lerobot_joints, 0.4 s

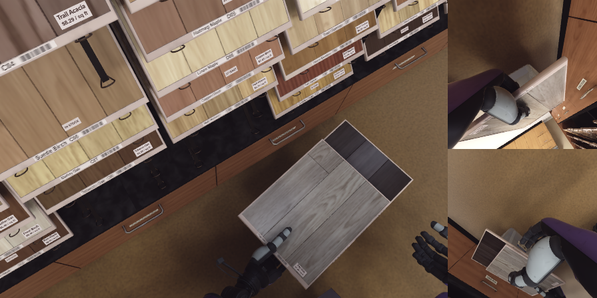R joints -53 13 40 135 73 -37 137, 337 -632 420, 97 14 -18, -18 -2 -98, 106, tips 26 16 217, 37 148 219, 7 148 220, -22 149 213, -49 153 191. L joints 69 17 -111 84 -76 -12 -53, 626 -224 277, 21 -95 22, -8 21 97, 12, tips 28 -69 216, 38 -108 221, 7 -107 221, -21 -105 213, -48 -100 191. Torso joints 115. Camera 533 125 1899, 30 -19 -93, -53 -85 0
{"right_j1.pos": -53.2, "right_j2.pos": 12.9, "right_j3.pos": 40.4, "right_j4.pos": 135.3, "right_j5.pos": 72.9, "right_j6.pos": -37.4, "right_j7.pos": 137.4, "right_grip.pos": 63, "right_thumb_x.pos": 25.9, "right_thumb_y.pos": 15.7, "right_thumb_z.pos": 217.5, "right_index_x.pos": 36.5, "right_index_y.pos": 147.9, "right_index_z.pos": 219.4, "right_middle_x.pos": 6.9, "right_middle_y.pos": 147.5, "right_middle_z.pos": 219.5, "right_ring_x.pos": -22.2, "right_ring_y.pos": 149.1, "right_ring_z.pos": 212.6, "right_little_x.pos": -48.5, "right_little_y.pos": 152.7, "right_little_z.pos": 191.3, "left_j1.pos": 69.1, "left_j2.pos": 16.8, "left_j3.pos": -111.1, "left_j4.pos": 83.7, "left_j5.pos": -75.9, "left_j6.pos": -11.7, "left_j7.pos": -53.2, "left_grip.pos": 7, "left_thumb_x.pos": 28.0, "left_thumb_y.pos": -69.3, "left_thumb_z.pos": 215.7, "left_index_x.pos": 37.8, "left_index_y.pos": -107.6, "left_index_z.pos": 220.7, "left_middle_x.pos": 6.8, "left_middle_y.pos": -107.1, "left_middle_z.pos": 220.6, "left_ring_x.pos": -21.5, "left_ring_y.pos": -104.6, "left_ring_z.pos": 213.1, "left_little_x.pos": -47.9, "left_little_y.pos": -99.9, "left_little_z.pos": 190.9, "t1.pos": 115.1}

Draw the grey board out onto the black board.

{"right_j1.pos": -53.2, "right_j2.pos": 12.9, "right_j3.pos": 40.5, "right_j4.pos": 135.3, "right_j5.pos": 73.0, "right_j6.pos": -37.4, "right_j7.pos": 137.4, "right_grip.pos": 63, "right_thumb_x.pos": 25.9, "right_thumb_y.pos": 15.5, "right_thumb_z.pos": 217.4, "right_index_x.pos": 36.5, "right_index_y.pos": 148.2, "right_index_z.pos": 219.4, "right_middle_x.pos": 6.9, "right_middle_y.pos": 147.8, "right_middle_z.pos": 219.5, "right_ring_x.pos": -22.2, "right_ring_y.pos": 149.3, "right_ring_z.pos": 212.7, "right_little_x.pos": -48.4, "right_little_y.pos": 152.7, "right_little_z.pos": 191.3, "left_j1.pos": 72.1, "left_j2.pos": 16.2, "left_j3.pos": -114.3, "left_j4.pos": 84.9, "left_j5.pos": -67.3, "left_j6.pos": -12.2, "left_j7.pos": -58.4, "left_grip.pos": 10, "left_thumb_x.pos": 27.8, "left_thumb_y.pos": -67.6, "left_thumb_z.pos": 215.9, "left_index_x.pos": 38.0, "left_index_y.pos": -111.0, "left_index_z.pos": 220.6, "left_middle_x.pos": 6.4, "left_middle_y.pos": -109.4, "left_middle_z.pos": 220.8, "left_ring_x.pos": -21.6, "left_ring_y.pos": -107.2, "left_ring_z.pos": 213.1, "left_little_x.pos": -47.9, "left_little_y.pos": -102.9, "left_little_z.pos": 190.9, "t1.pos": 114.6}
